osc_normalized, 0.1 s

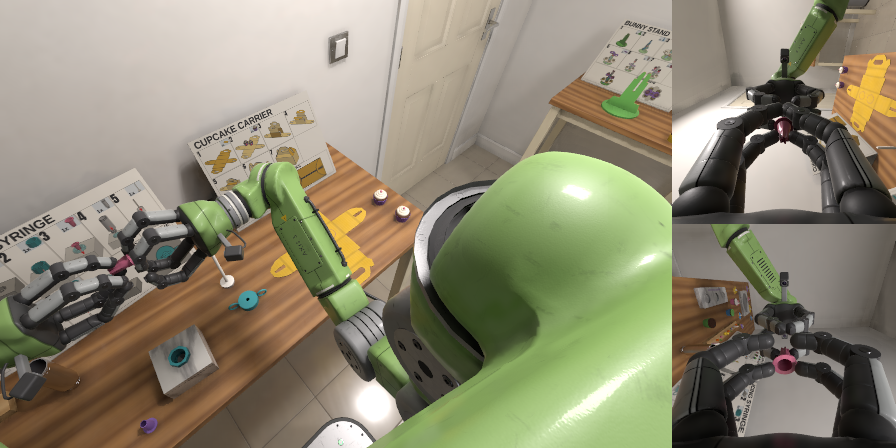R 459 9 419, 0 100 0, 0 0 100, 15, tips 18 -17 129, 18 14 128, -18 19 131, -18 -18 131. L 459 34 420, 0 -100 0, 0 0 -100, 0, tips 19 4 146, 18 -8 146, -18 -12 146, -18 13 146. Base. Camera 89 -50 821, 46 -42 -79, -67 -74 0

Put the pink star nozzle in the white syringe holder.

[0.000, 0.000, 0.000, 0.000, 0.000, 0.000, 0.77, 0.000, 0.000, 0.000, 0.000, 0.000, 0.000, 0.000, 0.000, 0.000, 0.000, 0.000, 0.000, 0.000, 0.000, 0.000, 0.000, 0.000, 0.000, 0.71, 0.000, 0.052, 0.005, 0.000, -0.050, 0.012, 0.000, -0.044, 0.013, 0.000, 0.045, 0.013, 0.000, 0.000, 0.000]
